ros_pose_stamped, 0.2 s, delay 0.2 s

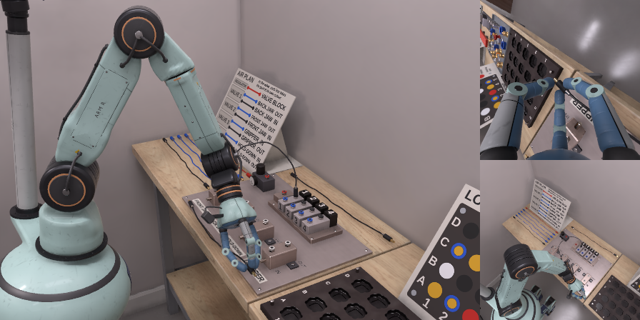R 238 -326 75, -17 -68 -71, 17 69 -70, 16, tips 0 -19 146, 13 7 148, -13 7 148. Camera -279 -1015 755, 53 73 -44, 81 -59 -2
pose: {position: {x: 0.2375, y: -0.3261, z: 0.0753}, orientation: {x: -0.113, y: -0.918, z: 0.376, w: 0.047}}
gripper: {position: 0.0158}
thumb: {thumb_x: 0.0000, thumb_y: -0.0190, thumb_z: 0.1464}
index: {index_x: 0.0125, index_y: 0.0071, index_z: 0.1482}
middle: {middle_x: -0.0126, middle_y: 0.0066, middle_z: 0.1483}

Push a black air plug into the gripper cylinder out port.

pose: {position: {x: 0.2113, y: -0.3385, z: 0.0824}, orientation: {x: -0.166, y: -0.914, z: 0.364, w: 0.068}}
gripper: {position: 0.0004}
thumb: {thumb_x: 0.0000, thumb_y: -0.0187, thumb_z: 0.1467}
index: {index_x: 0.0086, index_y: 0.0068, index_z: 0.1468}
middle: {middle_x: -0.0083, middle_y: 0.0065, middle_z: 0.1469}
